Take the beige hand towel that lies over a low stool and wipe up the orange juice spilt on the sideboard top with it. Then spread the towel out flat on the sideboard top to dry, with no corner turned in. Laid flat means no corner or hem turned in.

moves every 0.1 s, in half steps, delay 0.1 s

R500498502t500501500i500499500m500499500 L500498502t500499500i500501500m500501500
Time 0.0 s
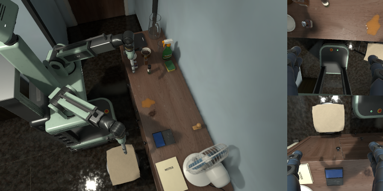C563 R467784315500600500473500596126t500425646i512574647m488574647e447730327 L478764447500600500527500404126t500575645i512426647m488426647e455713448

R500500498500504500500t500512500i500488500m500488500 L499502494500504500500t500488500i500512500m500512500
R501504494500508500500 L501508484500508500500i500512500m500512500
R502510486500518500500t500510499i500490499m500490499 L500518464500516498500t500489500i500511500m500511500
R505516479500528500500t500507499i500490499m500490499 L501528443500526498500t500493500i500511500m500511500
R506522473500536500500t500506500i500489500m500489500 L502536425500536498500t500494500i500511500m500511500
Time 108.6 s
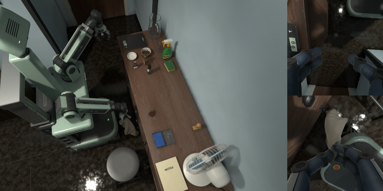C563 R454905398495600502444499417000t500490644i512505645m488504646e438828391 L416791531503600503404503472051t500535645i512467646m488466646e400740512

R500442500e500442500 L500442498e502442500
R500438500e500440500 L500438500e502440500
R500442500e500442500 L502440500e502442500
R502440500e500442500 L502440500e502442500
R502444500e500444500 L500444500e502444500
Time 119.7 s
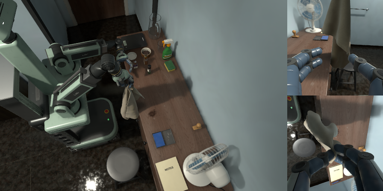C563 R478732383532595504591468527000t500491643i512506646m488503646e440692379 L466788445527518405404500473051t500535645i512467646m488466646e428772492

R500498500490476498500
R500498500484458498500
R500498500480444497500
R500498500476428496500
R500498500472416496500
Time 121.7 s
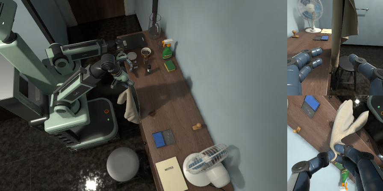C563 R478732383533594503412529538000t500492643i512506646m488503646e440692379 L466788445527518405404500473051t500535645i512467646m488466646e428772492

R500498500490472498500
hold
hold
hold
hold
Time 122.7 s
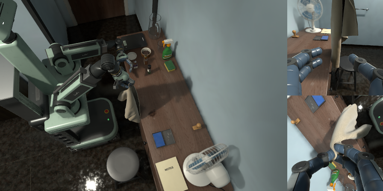C563 R478732383533594503408531526000t500492643i512506646m488503646e440692379 L466788445527518405404500473051t500535645i512467646m488466646e428772492

hold
hold
hold
hold
hold
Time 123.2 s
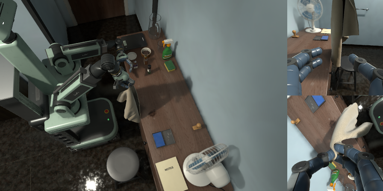C563 R478732383533594503408531526000t500492643i512506646m488503646e440692379 L466788445527518405404500473051t500535645i512467646m488466646e428772492

hold
hold
hold
hold
hold
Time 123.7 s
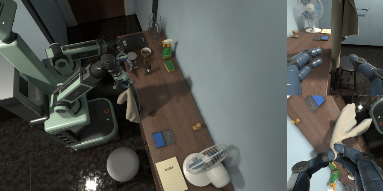C563 R478732383533594503408531526000t500492643i512506646m488503646e440692379 L466788445527518405404500473051t500535645i512467646m488466646e428772492

hold
hold
hold
hold
hold
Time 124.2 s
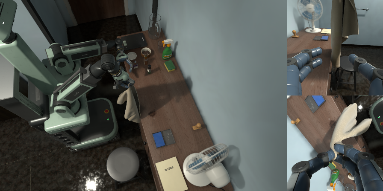C563 R478732383533594503408531526000t500492643i512506646m488503646e440692379 L466788445527518405404500473051t500535645i512467646m488466646e428772492

hold
hold
hold
hold
hold
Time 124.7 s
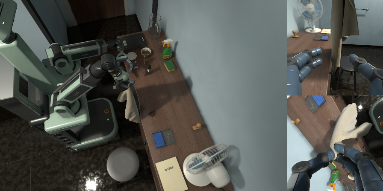C563 R478732383533594503408531526000t500492643i512506646m488503646e440692379 L466788445527518405404500473051t500535645i512467646m488466646e428772492

hold
hold
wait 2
R500498500500498500500
hold
hold
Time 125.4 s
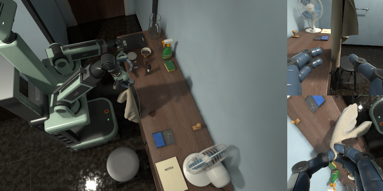C563 R478732383533594504408531525000t500492643i512506646m488503646e440692379 L466788445527518405404500473051t500535645i512467646m488466646e428772492

hold
hold
hold
hold
hold
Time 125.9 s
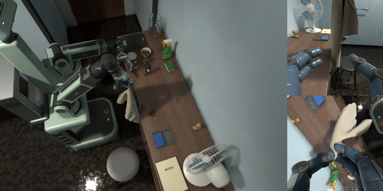C563 R478732383533594504408531525000t500492643i512506646m488503646e440692379 L466788445527518405404500473051t500535645i512467646m488466646e428772492

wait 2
R504498499500502500500 L501498496t500502500i500498500m500498500
R509496497500506500500 L503496492
R515494496502512500500 L506494485498500500500
R521492495502516500500 L509494479
R528490492504522501500 L513494472
R536488491504528499500 L515492466498498500500
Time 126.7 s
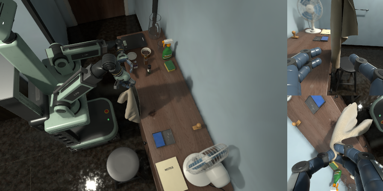C563 R481731382533594502410530532000t500492643i512506646m488503646e443691379 L467787443527517405404500473054t500536645i512465646m488465646e429771490

R540488490504532499500 L518490460496498499500
R542488488504534499500 L521490459
R542486488506534499500 L521490457496498499500
R544486489506534499500 L521490459
R544486489506534499500 L519490456496498497500
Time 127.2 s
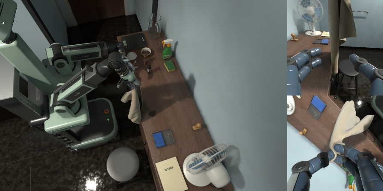C563 R488730380533594499419529551000t500492643i512505646m488503646e449688379 L471786435528515405404499472054t500536645i512465646m488465646e431771484

R544486491506534499500 L519490456
R544486491506536499500 L519490456496498497500
R544486491506536499500 L519490456
R542488488506534499500 L521490459496498499500
R540488490504532499500 L518490460
